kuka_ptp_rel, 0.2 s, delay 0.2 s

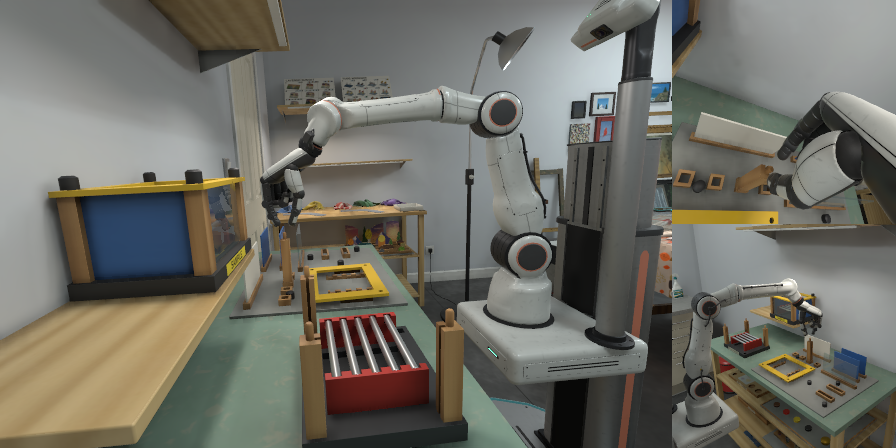R joints 8 6 87 -26 60 0, 678 -89 200, 0 1 -100, 94 -35 -1, 10, tips 21 44 177, 22 89 178, 9 62 105, -14 57 94, -30 55 85. Torso joints 356. Base. Camera 599 813 342, -7 -98 -18, -100 8 -5

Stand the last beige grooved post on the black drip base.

GRIP(10.3)
